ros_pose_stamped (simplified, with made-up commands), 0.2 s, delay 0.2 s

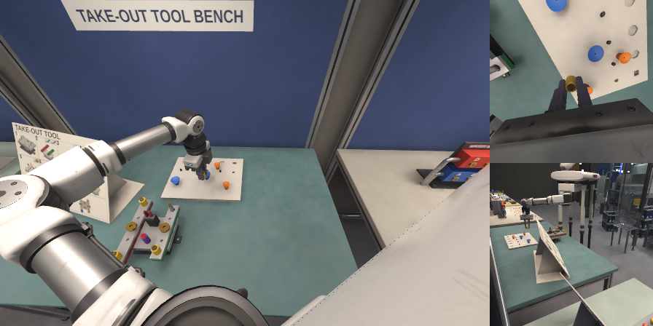R 722 -129 119, 1 -1 -100, 73 -69 1, 19. Base. Camera 242 -40 628, 62 -35 -70, -49 -87 0
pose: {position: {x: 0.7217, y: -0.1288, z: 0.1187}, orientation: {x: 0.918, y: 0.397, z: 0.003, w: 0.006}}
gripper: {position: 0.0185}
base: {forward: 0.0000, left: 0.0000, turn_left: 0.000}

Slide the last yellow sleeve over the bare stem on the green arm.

pose: {position: {x: 0.6787, y: -0.0418, z: 0.1442}, orientation: {x: 0.918, y: 0.397, z: 0.001, w: 0.002}}
gripper: {position: 0.0001}
